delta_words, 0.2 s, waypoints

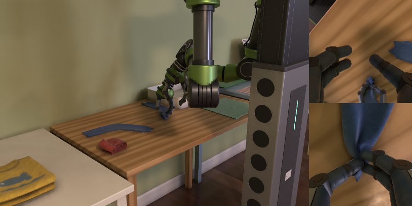R 47 565 1555, 0 100 0, 98 0 21, 0, tips 0 -4 141, 12 7 145, -12 7 145. L 88 432 1351, 0 100 0, -100 0 9, 26, tips 0 22 146, 12 -21 146, -12 -21 146. Base. Camera 589, 0 31 95, 100 1 0

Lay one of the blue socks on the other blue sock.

R right 35 up 5 near 16 ccw 7t500514492i500486494m500486494 L right 0 close 1t500500499i500500500m500500500 B500500500
